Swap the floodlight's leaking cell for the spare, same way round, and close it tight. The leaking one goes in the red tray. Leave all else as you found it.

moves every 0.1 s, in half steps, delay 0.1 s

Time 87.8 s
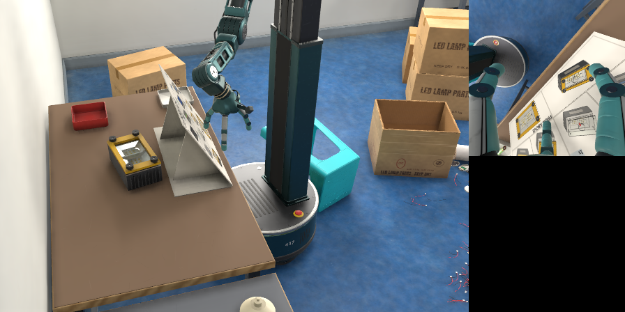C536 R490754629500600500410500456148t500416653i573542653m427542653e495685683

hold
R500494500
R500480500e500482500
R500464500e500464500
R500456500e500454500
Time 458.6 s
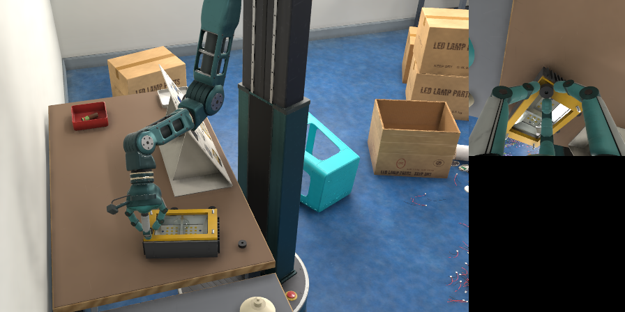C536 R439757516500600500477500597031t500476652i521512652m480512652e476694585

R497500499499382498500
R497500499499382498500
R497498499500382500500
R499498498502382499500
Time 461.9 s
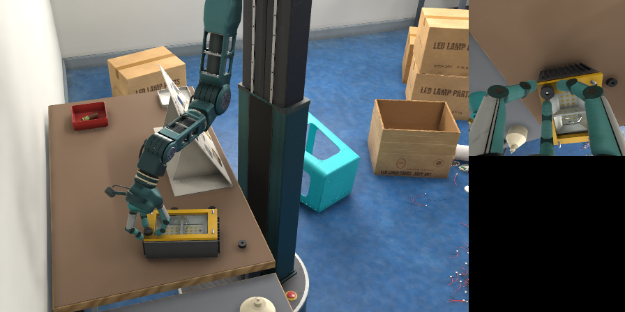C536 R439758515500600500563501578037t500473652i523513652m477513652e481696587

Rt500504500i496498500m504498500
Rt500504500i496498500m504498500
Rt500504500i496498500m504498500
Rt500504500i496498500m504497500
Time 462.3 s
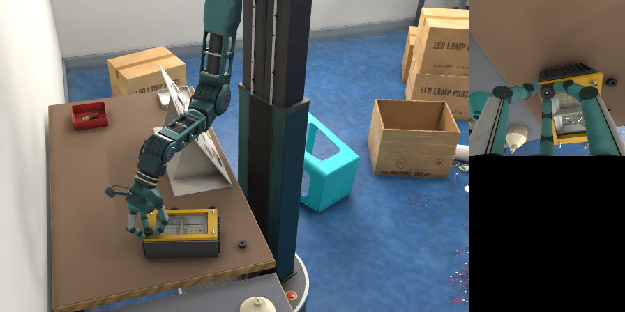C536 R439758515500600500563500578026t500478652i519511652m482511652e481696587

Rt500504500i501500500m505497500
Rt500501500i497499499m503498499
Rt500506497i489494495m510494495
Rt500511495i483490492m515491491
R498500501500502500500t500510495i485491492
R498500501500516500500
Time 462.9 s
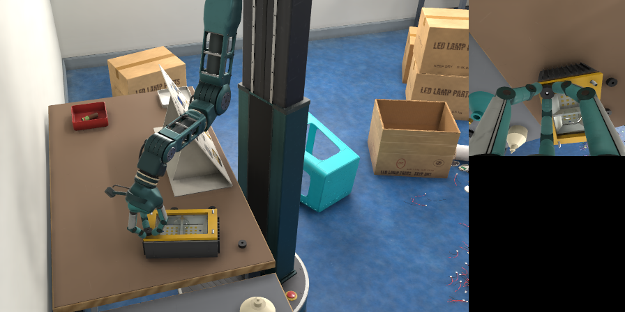C536 R439758515500600500563500578020t500482652i516509652m484509653e481696587

R500500500500536500500t500510495
R501500502502564499500t500511495i484491491m516491491
R501498502501590497500
R500498500500606500500t500512494i484490491m517490490
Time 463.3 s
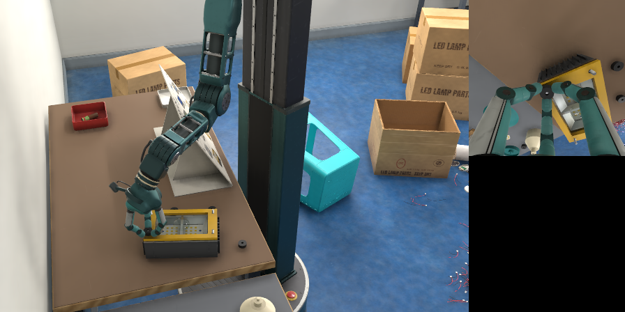C536 R439758515500600500585500553019t500482652i516509652m485509652e481695585

R500498500500614500500t500514493i482489489m519489488
R500498500501618502500i481489489
R500498500500618500500t500514493
R500498500502618499500
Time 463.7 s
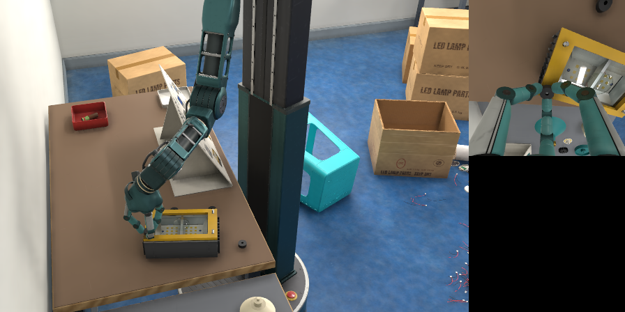C536 R439758515500600500596500473019t500482652i516509652m485509652e479692574

R500498500502618499500
R500498500502618499500
R500498500500618500500
R500498500500618500500
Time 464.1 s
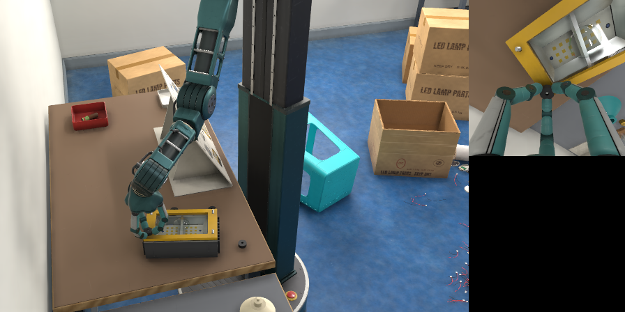C536 R439758515500600499543499410019t500482651i516509652m485509652e472683560

R500498500502618499500
R499498498501618497500
R500498500499618498500
R500498500500618500500
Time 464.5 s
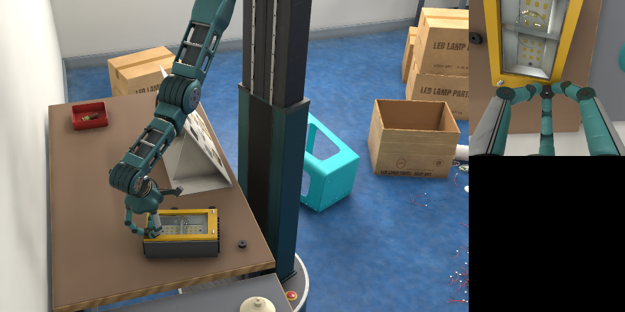C536 R439758515500600500461500408019t500482652i516509652m485509652e462673552

R500500500500618500500
R499500498500618500500
R500498500498618501500
R500500500497618499500
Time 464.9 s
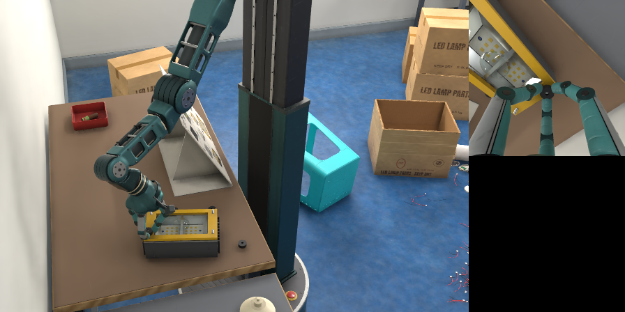C536 R439758515500600501405500469018t500482652i515509652m485509652e458677558

R500500500497618499500
R500500500500618500500
R500500500500618500500
R500500500500618500500
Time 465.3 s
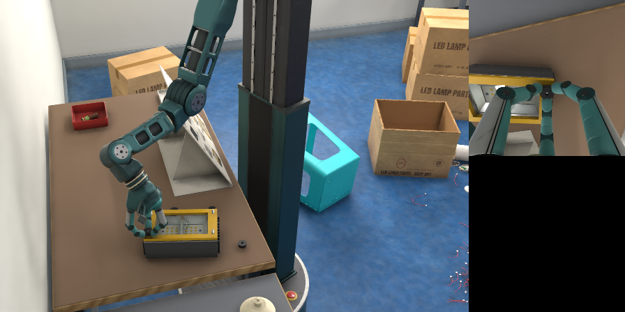C536 R439758515500600501414499551018t500483651i516509652m485509652e464687572

R500500500498618501500
R501500502498616501500
R501500502500614500500
R500500500500604500500
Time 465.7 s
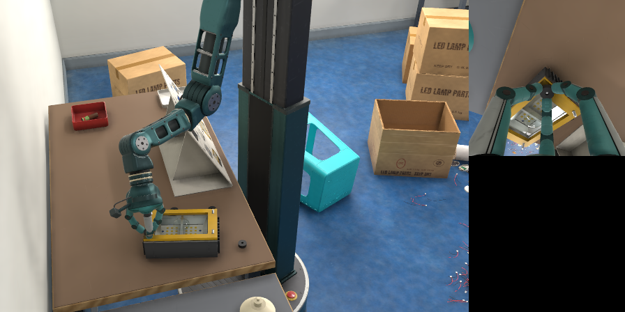C536 R439758515500600500481500598018t500482651i516509652m485509652e474694584

R500502500499588503500
R500502500499560503500
R500500500500528500500
R500500500500508500500
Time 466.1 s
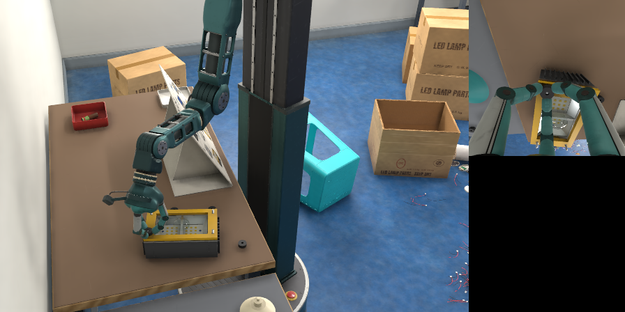C536 R439758515500600500535500594018t500483651i516509652m485509652e480696587

hold
hold
R500500500500498500500t500507497i490494495m510494495
R500502500500492500500t500501500i499500500m501500500
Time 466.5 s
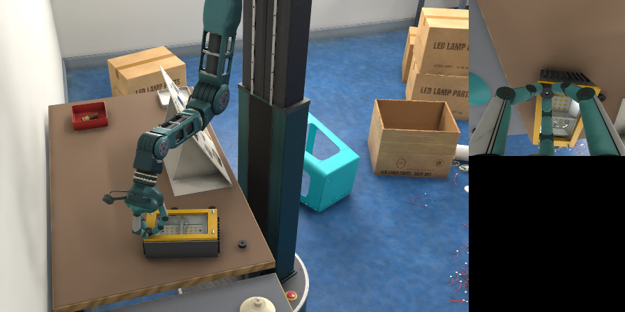C536 R439758515500600500536500593018t500483651i516509652m485509652e480696588

R500500500500478500500t500499500i501500500m499500500
R501500502502458499500t500498500i501500500m499501500
R499500503502430499500t500498499i501501499m499501499
R498496501500406500500t500498499i502501499m498501499
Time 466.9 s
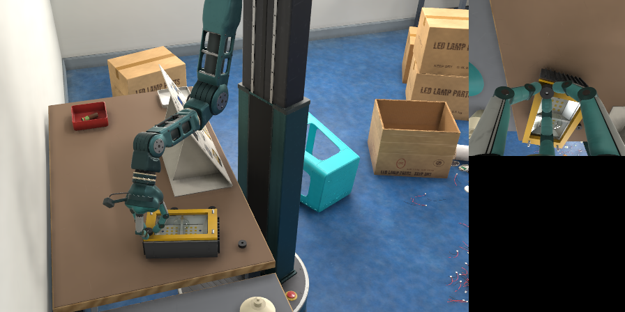C536 R439758515500600500515500599023t500480652i518510652m483510652e479695587

R500496500499392498500t500492500i507504500m493504500
R499496498499384498500
R497498499500382500500t500495501
R497500499500382500500
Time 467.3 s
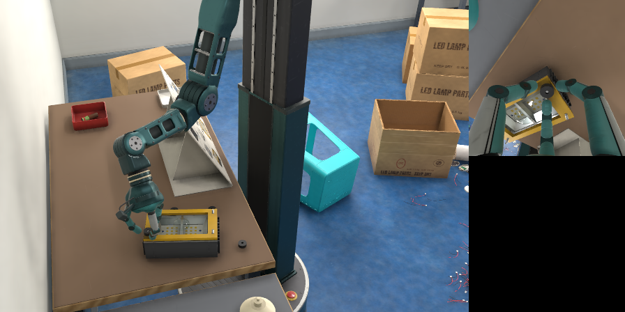C536 R439757515500600500441500580037t500472652i524514652m477513652e472693581

R499500498502382499500m499501500
R499498498502382499500
R498498501502382499500
R500500500502382499500
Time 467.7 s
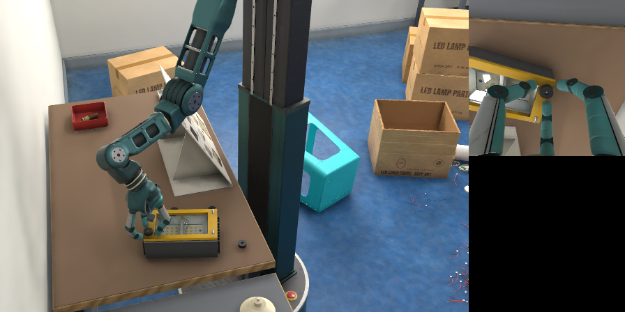C536 R438757515499600500400499508040t500472652i525514652m476514652e462685569

R500500500502384499500
R502498499500382500500
R502498499500382500500
R500500500501382502500
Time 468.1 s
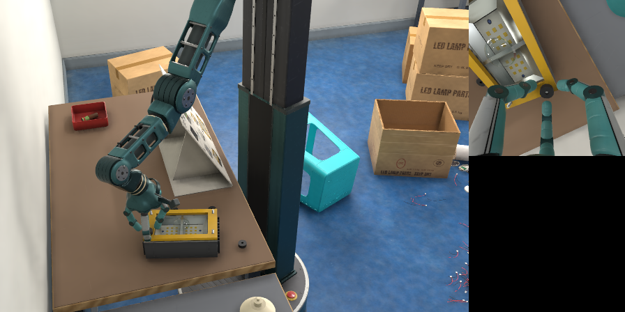C536 R439757515500600499428500431040t500472652i525514652m476514652e459675556

R500500500501382502500
R500500500501382502500
R500500500501382502500
R502500499501382502500
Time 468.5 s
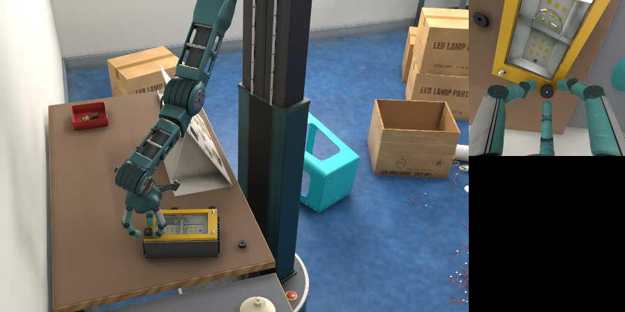C536 R438757515501600500504500400040t500472652i525514652m476514652e465676553

R502500499499382503500
R500500500498382501500
R500500500500382500500
R500500500498384501500
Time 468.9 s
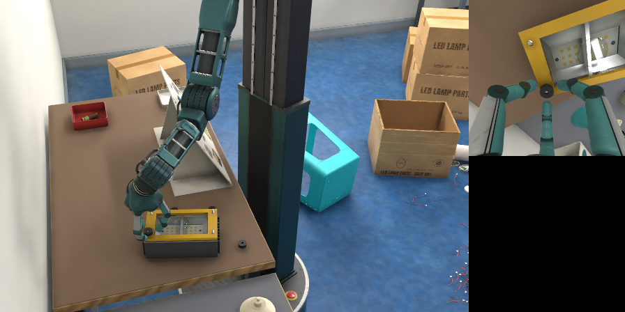C536 R439757515501600500578499437040t500472652i525514652m476514652e474685563

R501502502498382501500
R501502502498382501500
R500500500498384501500
R502500499497388499500
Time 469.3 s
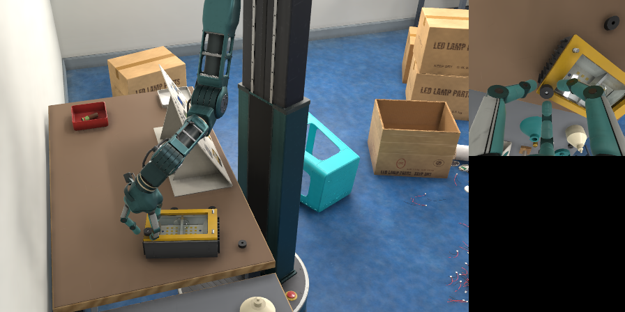C536 R439757515501600501599499517040t500472652i525514652m476514652e480693577

R500502500496400500500
R500506500496418500500
R499504498498448501500
R499502498498476501500
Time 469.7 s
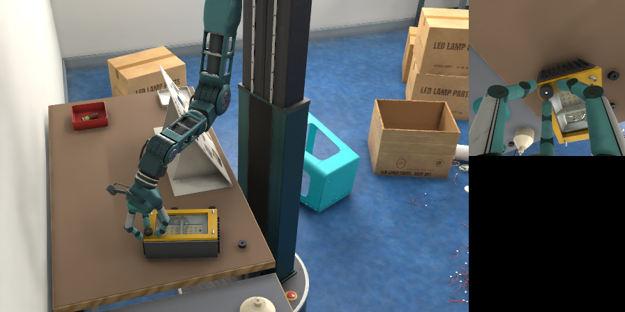C536 R439758515500600500567500574040t500472652i525514652m476514652e481695586

hold
hold
Rt500501500i499500500
Rt500505500i496498500m504498500
hold
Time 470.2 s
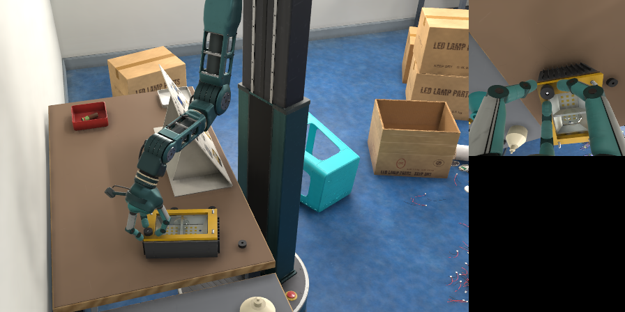C536 R439758515500600500563500578039t500472652i524514652m476514652e481696587

Rt500505500i496498500m504498500
Rt500505500i496498500m504498500
Rt500505500i496498500m504498500
Rt500505500i496498500m504498500
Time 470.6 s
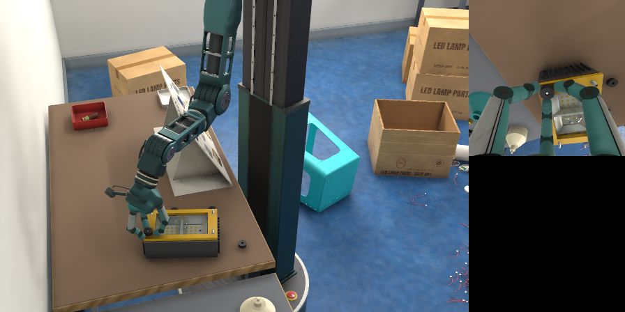C536 R439758515500600500563500578027t500479652i519511652m481511652e481696587

Rt500505500i496498500m504498500
Rt500499500i498499500m504498500
R501500502500514500500t500504498i494497498m505497498
R501500502500534500500t500511495i487492493m512493493
